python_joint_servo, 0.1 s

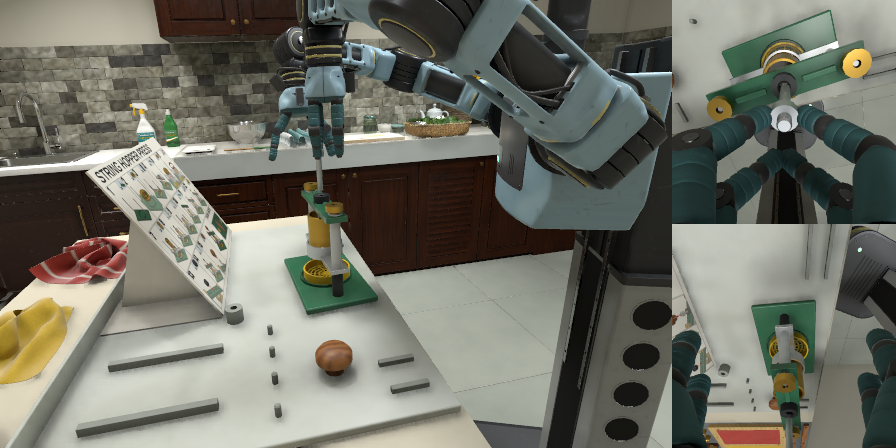R joints 114 22 -100 67 -56 92 23, 528 -71 241, -10 24 -97, -92 -38 0, 112, tips 18 -66 131, 19 66 131, -19 66 131, -19 -66 131. L joints 128 28 -102 93 -57 95 -19, 437 86 271, -1 0 -100, 14 -99 0, 14, tips 19 15 131, 19 -15 131, -19 -7 131, -19 4 131. Torso joints 663. Base. Camera 295 754 377, 19 -92 -34, -98 -18 -4
right.servo_j([1.984, 0.393, -1.738, 1.178, -0.976, 1.608, 0.405])
right.gripper.move(0.112)
right.move_thumb(0.018, -0.066, 0.131)
right.move_index(0.019, 0.066, 0.131)
right.move_middle(-0.019, 0.066, 0.131)
right.move_ring(-0.019, -0.066, 0.131)
left.servo_j([2.226, 0.497, -1.781, 1.631, -0.995, 1.661, -0.336])
left.gripper.move(0.014)
left.move_thumb(0.019, 0.015, 0.131)
left.move_index(0.019, -0.015, 0.131)
left.move_middle(-0.019, -0.007, 0.131)
left.move_ring(-0.019, 0.004, 0.131)
torso.move(0.663)
base.move(0.000, 0.000, 0.000)

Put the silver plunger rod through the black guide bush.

right.servo_j([1.983, 0.393, -1.739, 1.179, -0.977, 1.606, 0.406])
left.servo_j([2.225, 0.505, -1.793, 1.651, -1.000, 1.643, -0.332])
left.gripper.move(0.000)
left.move_thumb(0.019, 0.004, 0.126)
left.move_index(0.019, 0.004, 0.123)
left.move_middle(-0.019, 0.012, 0.121)
left.move_ring(-0.019, -0.014, 0.121)
